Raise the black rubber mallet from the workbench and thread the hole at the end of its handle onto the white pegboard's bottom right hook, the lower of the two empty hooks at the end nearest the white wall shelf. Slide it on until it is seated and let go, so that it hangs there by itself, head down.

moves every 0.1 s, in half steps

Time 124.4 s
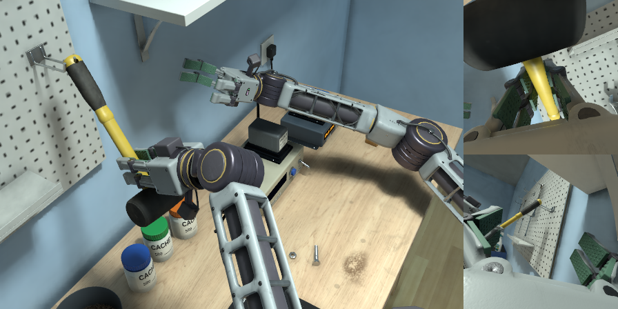C541 R476634467430452448439502579112e610693474 L452638405425540553439491421022e521656286

L515508531514494492500
L513508530514496492500
L513508530514496492500
L513506530514496492500
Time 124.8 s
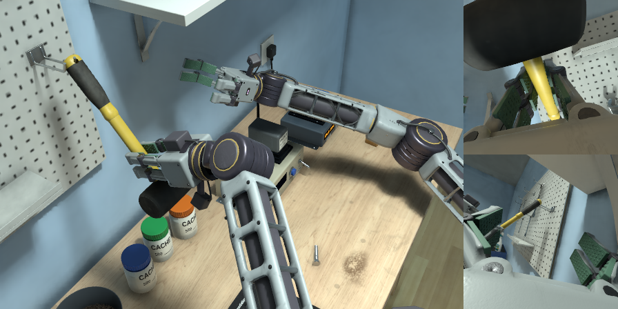C541 R476634467430452448439502579112e610693474 L455638409424539551444500417022e523654290

L515504531514494492500
L514504533514494492500
L514504533514496492500
L515504531514496492500
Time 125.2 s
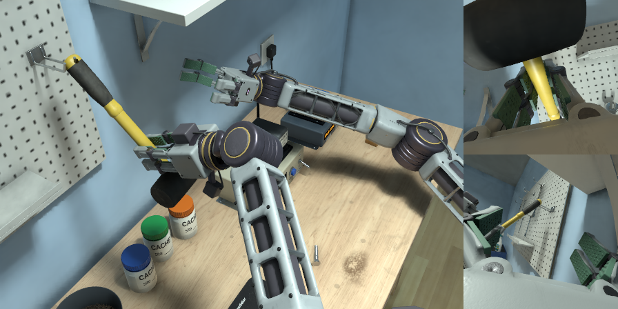C541 R476634467430452448439502579112e610693474 L458638414422539549450509414022e524653295

L513502530514496492500
L513502530514496492500
L511502529514498492500
L509500528513498493500
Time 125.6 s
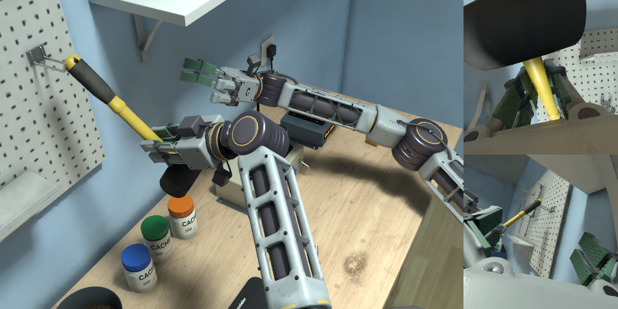C541 R476634467430452448439502579112e610693474 L460638419421539547456517412022e526652300

L510498526514498492500
L513496530514496492500
L511496529514496492500
R503498499 L509496526513498493500
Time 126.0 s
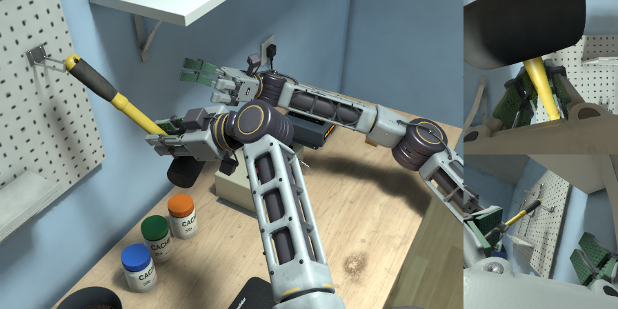C541 R476634468430452448439502580112e610693474 L462637423420540545462524411022e527651305

L508496523512500495500
L508496523513500493500
L508494523513500493500
L508496518
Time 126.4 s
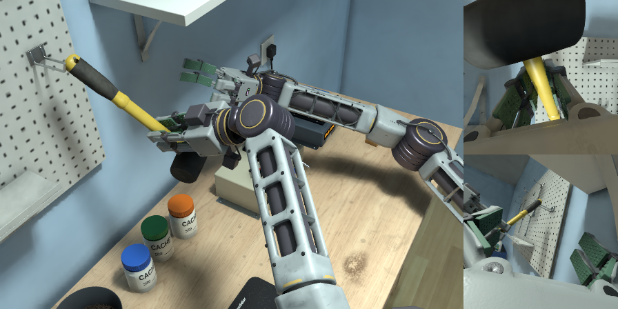C541 R476634467430452448439502579112e610693474 L462637425420540544464527411022e528651308

L506496515
hold
hold
L502500505504504500500
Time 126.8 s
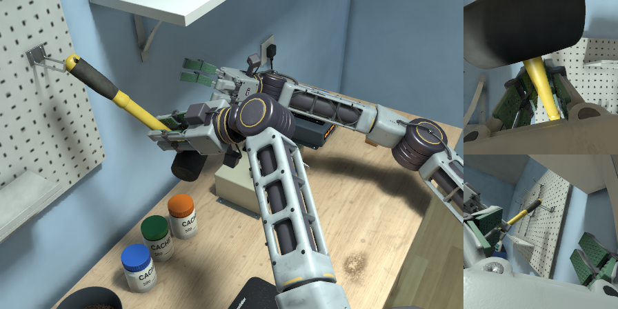C541 R476634467430452448439502580112e610693474 L463636426420540545465528411022e529651309

L500502500502506501500
L496504495500508504500
L494506490497510505500
L491508483494512506500
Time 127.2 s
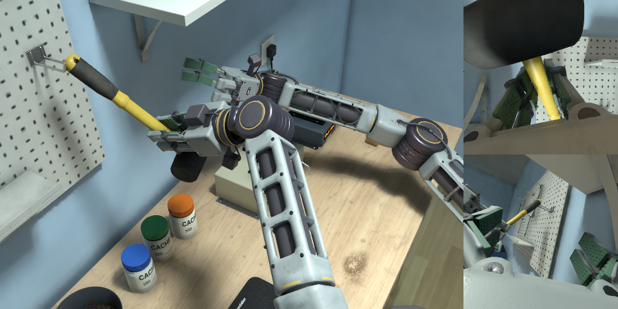C541 R477634468430452448439502580112e610693474 L462637425421540546462527412022e528651307

R500496496 L488510480491512508500
R498496495 L485510473490512510500
R498498495 L484510475491512508500e489506471
R501498498 L485508478491510508500
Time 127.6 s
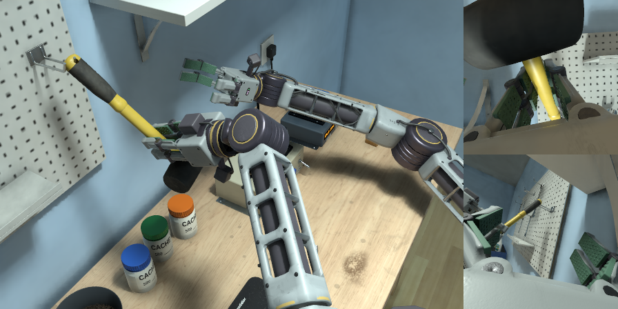C541 R476634468430452448439502579112e610693474 L460638420422539549455520413022e526652300

L484508479491510508500
R501498498 L480508475487510511500
L476508470484512512500
L476508473487510511500
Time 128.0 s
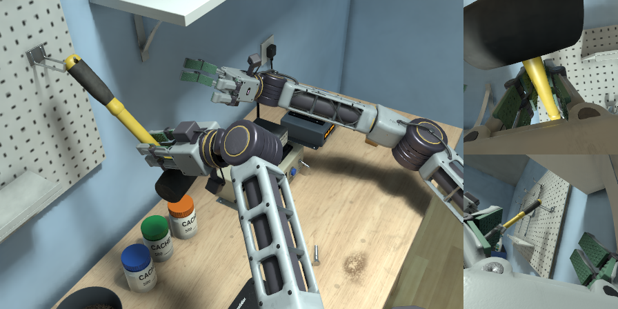C541 R477634468430452448439502579112e610693474 L458639416424539552449513415022e524653295

L475508475487508511500
L475506475487508511500
L475504475487508511500
L477504476487508511500
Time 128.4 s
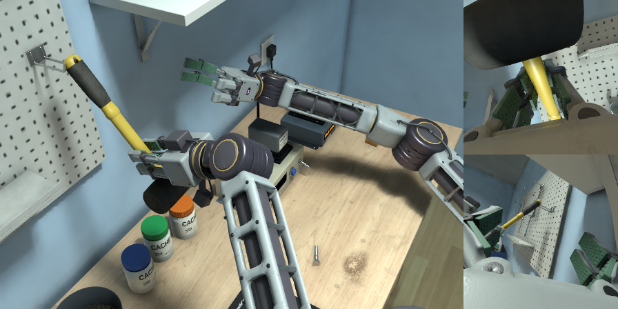C541 R477634468430452448439502579112e610693474 L455639411425539554442504418022e522655290

L477502476487508511500
L476502477487506511500
L476502477487506511500
L476502477488506509500
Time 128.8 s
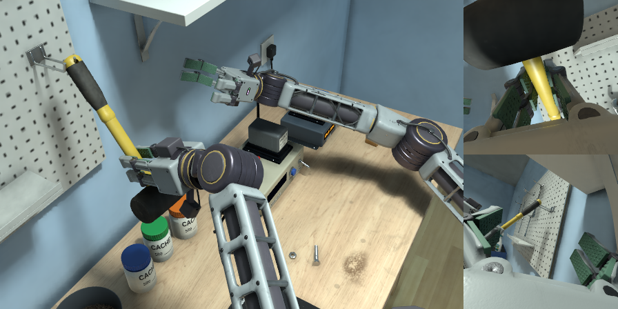C541 R476634468430452448439502579112e610693474 L452639407427539556438496422022e520657286

L475502479488506509500
L477502480488506509500
L478500483489506508500
L478500483489504508500
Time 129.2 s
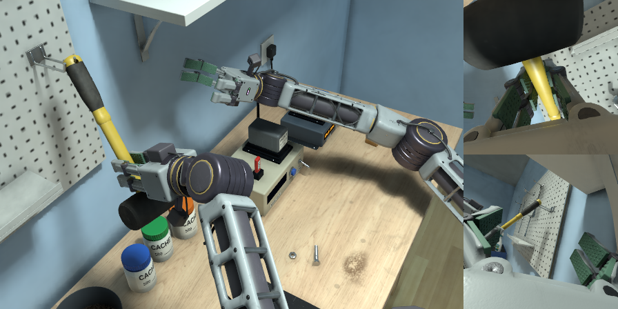C541 R477634468430452448439502579112e610693474 L449639403428539558434488426022e519659283

L477498480488506509500
L475498479488506509500
L479498484491504508500
L482498487492502507500
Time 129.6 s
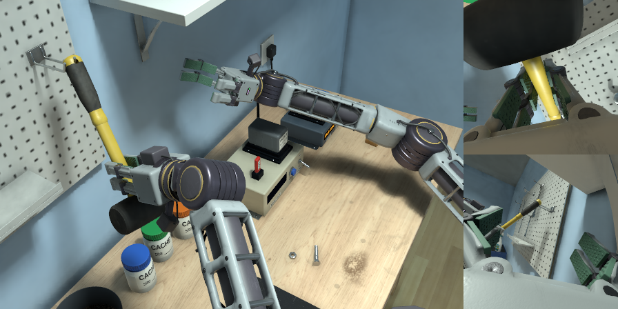C541 R476634468430452448439502579112e610693474 L446638400429540558432482429022e518660282

L481498485491504508500
L482498487
hold
hold
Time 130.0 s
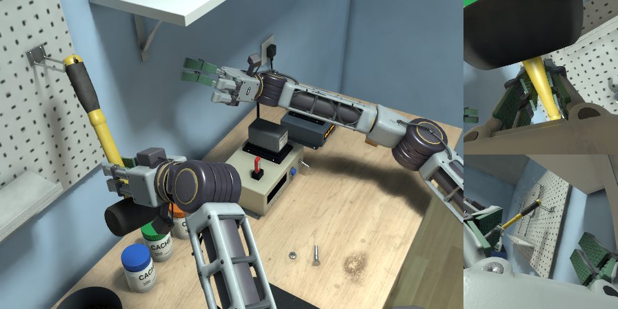C541 R477634468430452448439502579112e610693474 L445638399430540559431480431022e517661281

hold
L492502498498498503500
L496504503499496502500e505494507
L501504507503494499500
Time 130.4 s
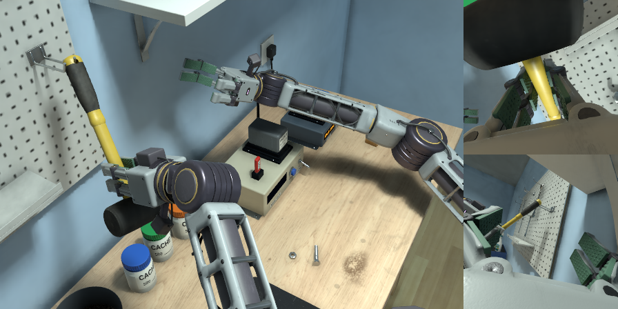C541 R476634468430452448439502579112e610693474 L445638399429540558431480430022e518660281

L504506514505492498500
R501498498 L508508518509492496500
L514510524510490494500
R505498503 L517512530514490492500
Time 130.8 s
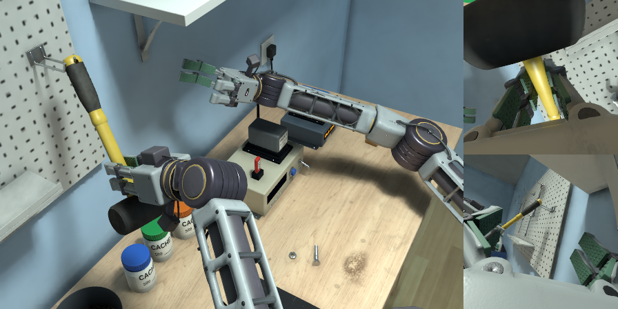C541 R476634467430452448439502579112e610693474 L446638401428539557433482427022e519659282

R506498506 L516512532514492492500
R502498501 L514508528514492492500
L513508530514494492500
L513506530514494492500
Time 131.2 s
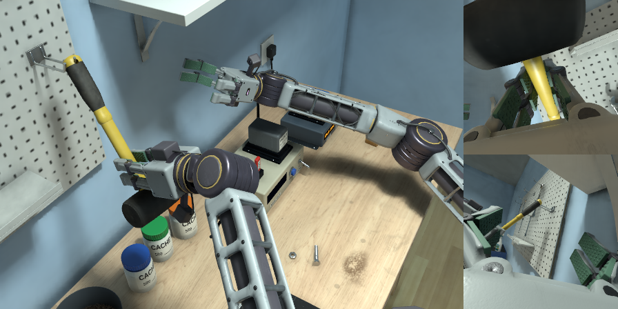C541 R476634467430452448439502579112e610693474 L450639405425538555438491422022e520657285

R502498501 L515506534514494492500
L519506540518492489500
L517506539518494489500
L514504536517496491500
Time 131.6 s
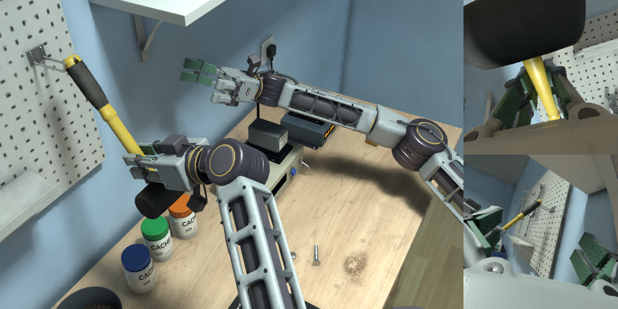C541 R476634467430452448439502580112e610693474 L453640410423537553444501417022e521656289

L513502535515496490500
L514502533514496492500
L512500532514496492500
L512500532514496492500
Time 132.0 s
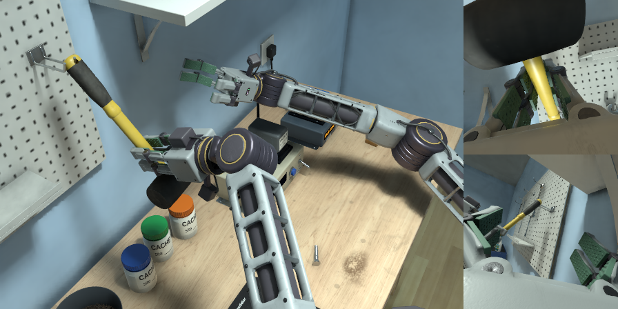C541 R476634467430452448439502579112e610693474 L456640416422536551449511415022e523654294

L511498534514498492500
L510498531514498492500e504498525
R502498501 L508496530514498492500
L508496530514498492500
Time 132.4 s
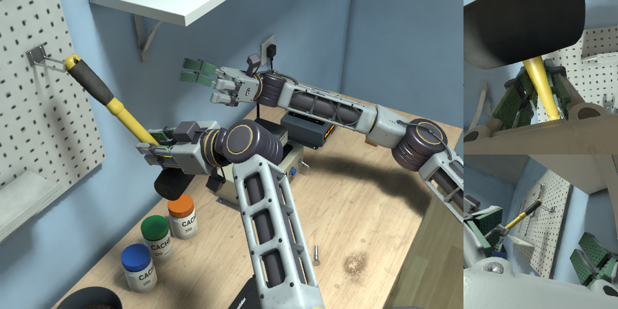C541 R476634467430452448439502579112e610693474 L458640419421536550453517413022e525653298

L511494534517496491500
L511492534517496491500
R503498502 L508492530516498493500
L506494526513500493500
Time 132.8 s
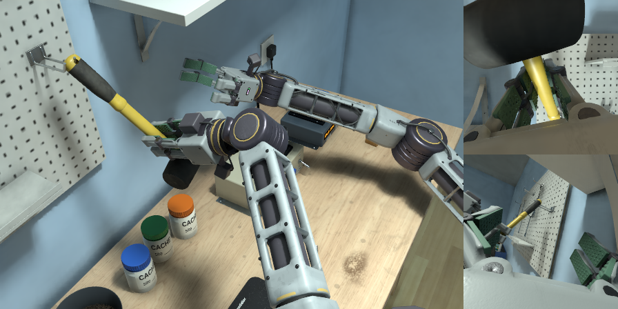C541 R476634468430452448439502580112e610693474 L460639424420536548459525412022e526652304

L505494524512500495500
L506492526513500493500
L508492527515500494500
hold
